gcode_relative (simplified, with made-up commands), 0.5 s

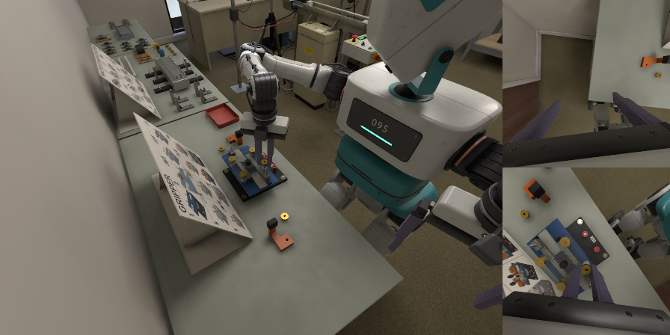R 390 -185 103, 0 0 -100, -68 74 0, 21. L 346 293 207, 0 0 -100, 23 -97 0, 128. Base. Camera 684 266 651, -32 -60 -73, -85 52 -5

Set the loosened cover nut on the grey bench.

T1 G91 G1 X0.4 Y-0.4 Z6.1 A0.1 B0.0 C2.6 S0.0
